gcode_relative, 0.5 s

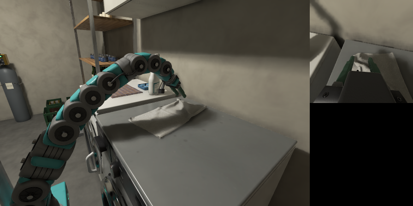R 797 22 905, 70 8 -71, 12 -99 0, 44. Camera 233 -537 1155, 53 77 -37, 83 -56 2

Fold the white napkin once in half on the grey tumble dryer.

G91 G1 X-2.3 Y-4.2 Z-31.1 A-0.4 B4.1 C3.0 S26.6
